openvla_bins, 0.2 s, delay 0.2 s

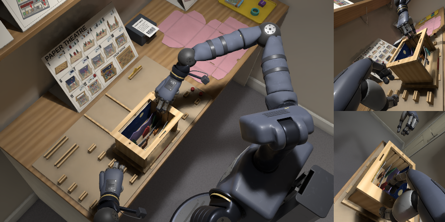R 0 -20 1420, -13 52 84, -60 64 -49, 38, tips 15 20 125, 24 73 126, 6 73 125, -10 40 63, -22 39 58. L -167 230 1230, -5 8 100, -4 100 -9, 31, tips 15 -23 124, 24 -70 125, 6 -69 125, -10 -40 66, -21 -39 60. Base. Camera 2194, 7 -52 -85

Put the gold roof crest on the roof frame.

122 109 121 126 143 147 101 128 128 128 128 128 128 128 128 128 128 128 128 128 128 128 128 128 128 128 128 128 84 128 128 128 128 128 128 128 128 128 128 128 128 128 128 128 128 128 128
